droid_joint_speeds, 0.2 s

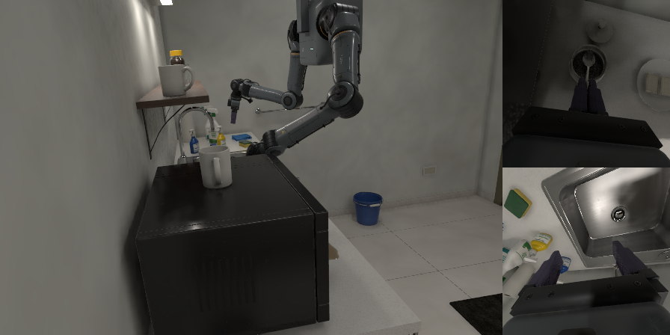R joints 4 4 44 103 2 -91 -39, 379 -583 1164, 20 -21 -96, 14 97 -18, 94. L joints 13 42 -49 83 -9 -37 -114, 507 300 999, 56 0 -83, 0 -100 0, 7. Torso joints 771. Base. Camera 597 1528 1509, -14 -94 -30, -98 17 -8

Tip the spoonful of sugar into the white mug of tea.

[0.00, 0.00, 0.00, 0.00, 0.00, 0.00, 0.00, 0.00, -0.19, 0.06, -0.25, 0.06, 0.89, 0.28, -0.32, 1.00, 0.000, 0.000, 0.000, 0.00]
